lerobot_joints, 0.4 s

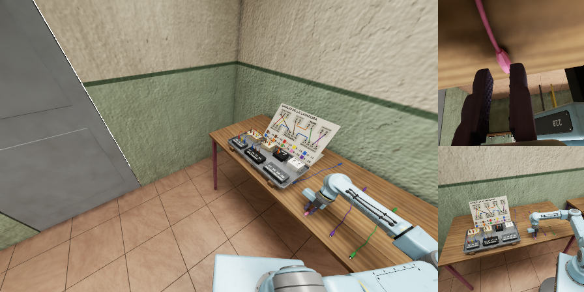R joints 86 92 84 110 143 -109 113, 395 -242 29, -22 32 -92, -81 -58 0, 17. Torso joints 587. Base. Camera 25 190 744, 76 5 -64, 6 -100 0
{"j1.pos": 85.6, "j2.pos": 92.5, "j3.pos": 83.8, "j4.pos": 109.6, "j5.pos": 143.0, "j6.pos": -108.9, "j7.pos": 112.7, "grip.pos": 24, "t1.pos": 587.0, "forward.pos": 0.0, "left.pos": 0.0, "turn_left.pos": 0.0}

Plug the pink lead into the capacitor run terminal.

{"j1.pos": 85.7, "j2.pos": 93.7, "j3.pos": 82.7, "j4.pos": 109.5, "j5.pos": 141.2, "j6.pos": -108.0, "j7.pos": 112.3, "grip.pos": 24, "t1.pos": 586.3, "forward.pos": 0.0, "left.pos": 0.0, "turn_left.pos": 0.0}
